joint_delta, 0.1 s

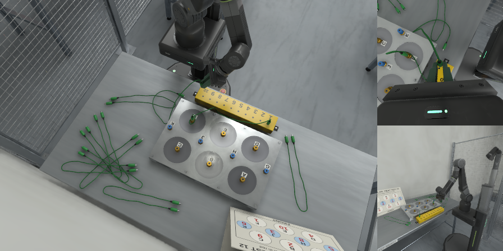R joints -65 30 116 -30 57 145, 319 198 144, 25 -46 -85, -86 -52 2, 12. Torso joints 489. Base. Camera 909 418 1195, -34 -17 -93, -44 90 0

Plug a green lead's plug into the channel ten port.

R465559507436483624488 B500500500
